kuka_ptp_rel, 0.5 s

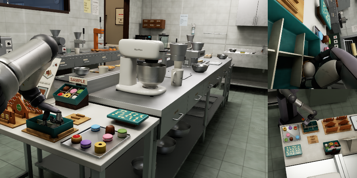R joints 112 14 36 82 103 86 -57, 496 -174 29, -33 -11 -94, 25 -97 2, 24, tips 13 14 105, 13 64 105, 5 37 56, -8 35 50. Torso joints 790. Base. Camera -407 -485 441, 97 -2 -25, -1 -100 4

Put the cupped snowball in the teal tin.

PTP_REL {A1 2.47, A2 0.83, A3 0.46, A4 1.28, A5 0.63, A6 1.36, A7 -0.86}
GRIP(25.2)
SET_thumb({thumb_x 0.1, thumb_y -1.1, thumb_z 0.1})
